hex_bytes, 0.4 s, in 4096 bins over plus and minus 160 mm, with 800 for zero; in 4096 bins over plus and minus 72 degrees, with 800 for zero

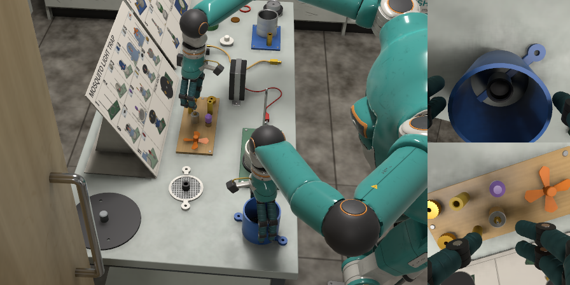R -47 1051 1263, -2 100 -5, -34 -5 -94, 33, tips 0 -26 146, 12 24 146, -12 24 146. L 117 1082 881, 0 100 0, -17 0 98, 108, tips 0 63 145, 12 -61 147, -12 -62 146. Base. Camera 1140, 1 69 72, 100 -1 0

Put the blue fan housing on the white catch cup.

800800800800800800BCC8008008008008008008008008007ED7FE7E87F77F57F261180075B7FF8008EB8018008EE802800800800
